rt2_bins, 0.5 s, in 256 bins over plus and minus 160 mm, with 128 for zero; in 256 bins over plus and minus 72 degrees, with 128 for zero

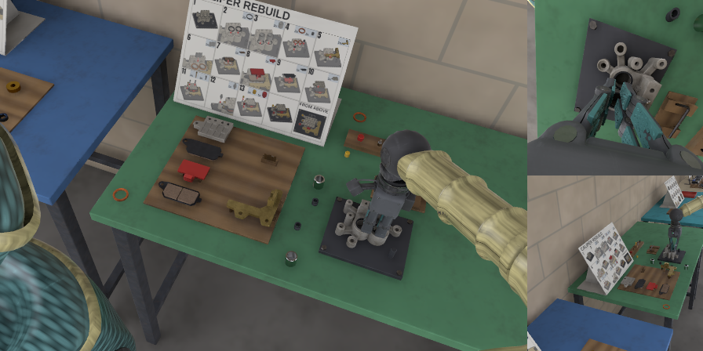R 659 -349 66, 0 -1 -100, 99 15 0, 12. Base. Camera -6 -359 971, 57 24 -78, 46 -88 7

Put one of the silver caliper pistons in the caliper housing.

0 140 162 162 128 128 91 196 128 128 128
